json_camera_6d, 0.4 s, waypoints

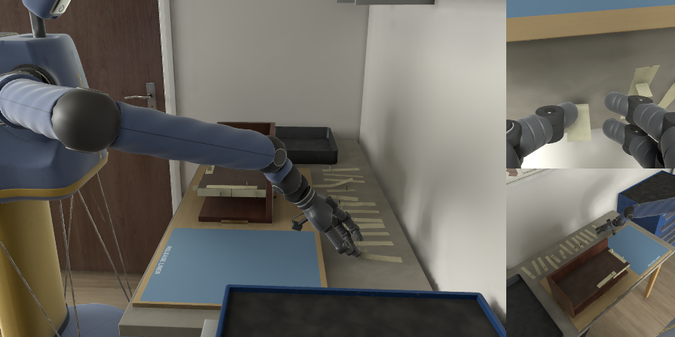R 264 200 1244, 69 66 29, 11 -50 86, 26, tips 0 -25 177, 15 24 178, -15 24 178. Base. Camera 649, 0 -94 -34
{"arm": {"position": [0.264, 0.200, 1.244], "rotation": [-0.712, 0.563, 0.419, 0.111, -0.499, 0.860], "gripper": 0.026, "thumb": [0.000, -0.025, 0.177], "index": [0.015, 0.024, 0.178], "middle": [-0.015, 0.024, 0.178]}, "base": [0.000, 0.000, 0.000]}

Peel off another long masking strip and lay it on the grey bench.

{"arm": {"position": [0.263, 0.203, 1.244], "rotation": [-0.718, 0.555, 0.420, 0.112, -0.503, 0.857], "gripper": 0.028, "thumb": [0.000, -0.026, 0.176], "index": [0.015, 0.024, 0.178], "middle": [-0.015, 0.024, 0.178]}, "base": [0.000, 0.000, 0.000]}
